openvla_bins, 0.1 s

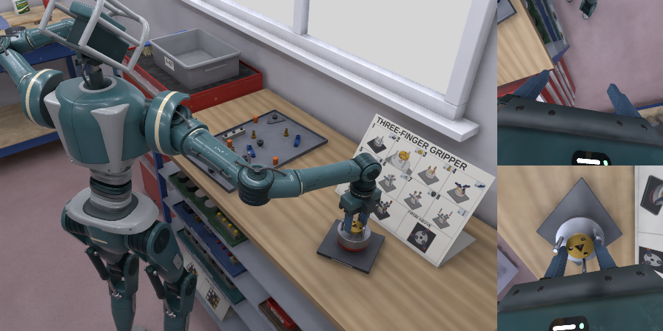R 310 171 1315, 1 80 60, 87 -31 40, 49. L -545 -317 1663, 1 80 60, -100 5 -5, 110. Base. Camera 1023, -1 -80 -60

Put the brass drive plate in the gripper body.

128 129 129 128 128 128 83 128 128 128 128 128 128 255 128 128 128
